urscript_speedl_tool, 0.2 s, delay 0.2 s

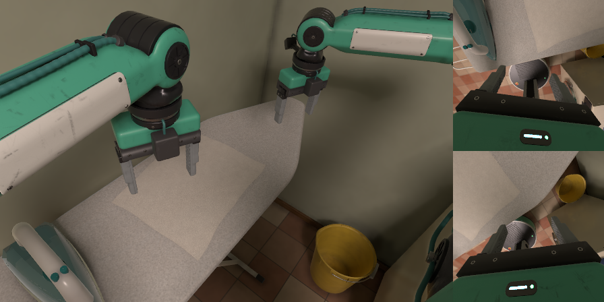R 197 431 607, 0 100 0, 89 0 46, 86. L -81 359 317, -1 100 -1, 89 1 46, 86. Camera 1524, 4 69 73, 100 -6 0

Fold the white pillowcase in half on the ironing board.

speedl(in_tool([0.033, -0.075, 0.171, 0.02, 0.00, 1.11]), a=5) # right
rq_move(88) # right
speedl(in_tool([0.012, 0.077, 0.248, 0.03, 0.04, 1.08]), a=5) # left
rq_move(88) # left
